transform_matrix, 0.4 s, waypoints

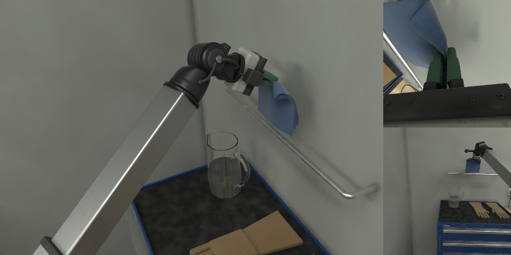R 996 -511 1452, 61 -61 -50, 36 -36 86, 5. Camera 179 -700 1873, 74 38 -55, 39 -91 -10
matrix: 0.704 0.356 0.614 0.996 0.710 -0.358 -0.606 -0.511 0.004 0.863 -0.505 1.452; gripper: 0.005

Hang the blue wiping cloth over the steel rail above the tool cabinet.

matrix: 0.705 0.329 0.629 1.011 0.710 -0.336 -0.619 -0.543 0.008 0.883 -0.470 1.451
